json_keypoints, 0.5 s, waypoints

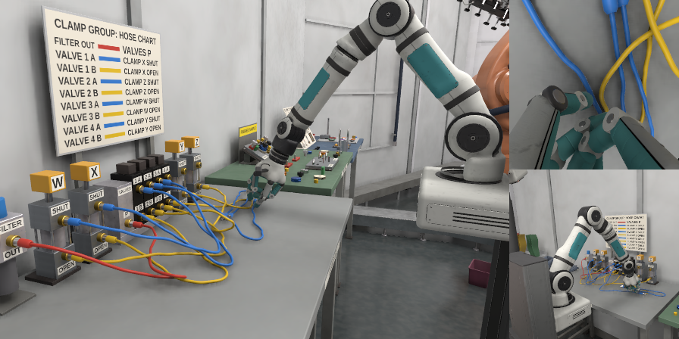R 640 -9 28, 40 10 -91, 50 -86 12, 25, tips 0 -16 146, -20 6 93, 17 23 147, -10 13 147, 12 4 124. Base. Camera 160 1069 393, 40 -89 -22, -91 -41 1
{"arm": {"points": [592.3, -21.3, 136.9, 629.0, 9.9, 24.8, 651.3, -28.3, 30.3], "thumb": [0.0, -16.1, 146.4], "index": [-20.0, 6.3, 93.2], "middle": [16.7, 23.1, 146.9], "ring": [-9.5, 13.4, 146.8], "little": [12.5, 3.9, 123.7]}, "base": [0.0, 0.0, 0.000]}

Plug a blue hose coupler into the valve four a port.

{"arm": {"points": [597.9, -27.9, 159.0, 634.6, 3.3, 46.9, 656.9, -34.9, 52.4], "thumb": [0.0, -16.0, 146.4], "index": [-20.0, 6.7, 93.9], "middle": [16.6, 23.0, 146.9], "ring": [-9.6, 13.6, 146.8], "little": [13.0, 4.6, 122.2]}, "base": [0.1, 0.2, 0.000]}
